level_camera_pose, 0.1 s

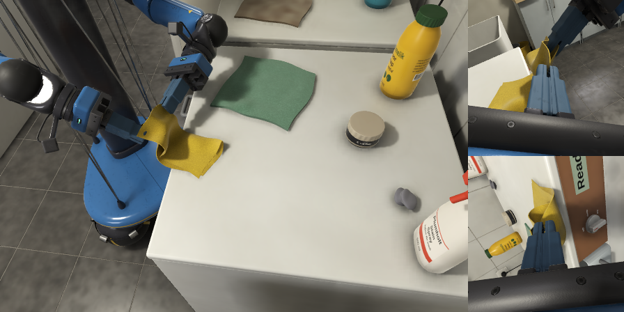R -212 490 402, 83 54 -14, -51 84 18, 2. L -163 486 475, -40 17 -90, -78 45 43, 2. Camera 554, -4 82 57, 100 5 0
R447623351583554486449584518002 L459621369460517410422545543002

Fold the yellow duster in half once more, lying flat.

R445622351583554486449584518000 L460622369461518410422545543000
